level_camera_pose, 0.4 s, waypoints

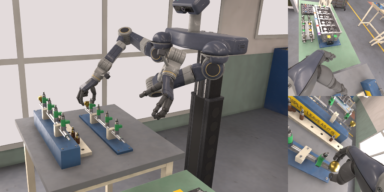R -299 551 1551, 0 100 1, -87 1 -49, 43, tips 15 18 125, 23 76 125, 7 75 125, -10 40 65, -22 39 60. L 34 374 1057, -73 68 -9, -44 -36 82, 96, tips 15 12 123, 21 -106 124, 4 -106 125, -13 -107 122, -28 -104 102. Base. Camera 647, 1 31 95, 100 -4 0
R425638638500600501413501451043t500500500i500500500m500500500r500500500l500500500 L508594514427568491456464582096t500500500i500500500m500500500r500500500l500500500 B500500500

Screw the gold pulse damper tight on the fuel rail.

R425638638500600501446501416043t500499500
